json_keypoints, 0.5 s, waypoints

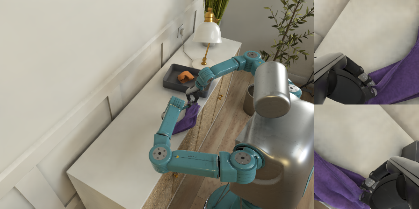R 526 -133 33, -31 -4 -95, 94 12 -31, 0, tips 14 46 122, 22 53 125, 8 55 126. L 524 102 33, -31 5 -95, -94 15 31, 0, tips 18 -43 123, 22 -56 126, 5 -51 124. Base. Camera 55 787 1063, 44 -54 -72, -77 -63 0
{"right": {"points": [562.8, -128.8, 146.9, 516.4, -134.5, 36.0, 535.3, -132.2, 29.8], "thumb": [14.1, 45.7, 121.8], "index": [21.9, 52.8, 125.0], "middle": [7.7, 55.0, 126.2]}, "left": {"points": [560.9, 96.0, 146.8, 514.5, 103.5, 35.9, 533.3, 100.4, 29.7], "thumb": [18.4, -42.8, 122.7], "index": [22.0, -55.7, 125.8], "middle": [5.2, -50.6, 123.5]}, "base": [0.0, 0.0, 0.000]}

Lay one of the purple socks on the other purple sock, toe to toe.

{"right": {"points": [562.8, -128.8, 146.9, 498.1, -136.7, 42.0, 553.7, -129.9, 23.7], "thumb": [15.2, 20.1, 123.6], "index": [21.1, 72.7, 124.9], "middle": [4.1, 72.6, 124.9]}, "left": {"points": [560.4, 96.5, 147.8, 496.3, 106.6, 42.7, 551.5, 97.6, 24.6], "thumb": [14.7, -20.7, 124.0], "index": [21.1, -72.8, 125.5], "middle": [4.4, -73.0, 125.3]}}
